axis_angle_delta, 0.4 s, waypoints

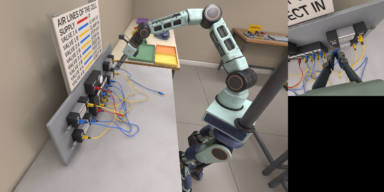R 680 246 202, 43 30 -85, 57 -82 0, 14. Base. Camera 3 850 692, 46 -63 -62, -76 -64 8

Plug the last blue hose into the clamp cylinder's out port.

position: 0.4 0.1 0.0; rotation: 0.11 -0.33 -0.94 0.5; gripper: 0.0
